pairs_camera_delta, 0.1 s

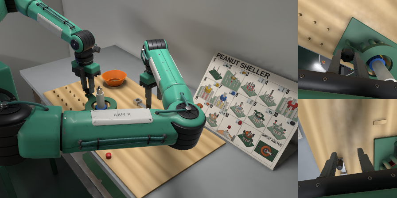R 21 0 1090, -1 84 55, -76 35 -55, 45. L -250 -41 1150, -1 84 54, 84 30 -45, 27. Camera 723, 1 -84 -54

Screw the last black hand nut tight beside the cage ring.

R: position x=+0 y=+0 z=+0 | L: position x=+0 y=+1 z=+1 grip=-5
